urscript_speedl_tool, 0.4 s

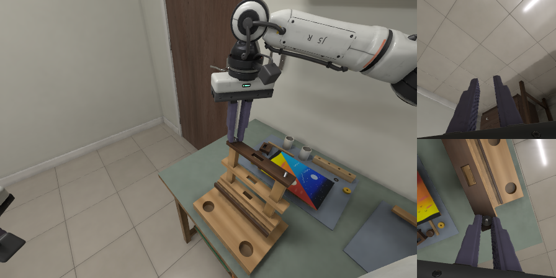R 73 291 360, 0 100 0, -98 0 -18, 16. L -397 365 107, -43 90 13, -3 13 -99, 24. Base. Head -20 40. Camera 1378, 0 64 77, 100 0 0

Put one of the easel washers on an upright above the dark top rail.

speedl(in_tool([0.000, 0.000, 0.015, 0.00, 0.00, 0.00]), a=5) # right
rq_move(234) # right
speedl(in_tool([0.000, 0.000, 0.000, 0.00, 0.00, 0.00]), a=5) # left
rq_move(208) # left
set_base([0.000, 0.000, 0.000])
set_head([0.00, 0.00])
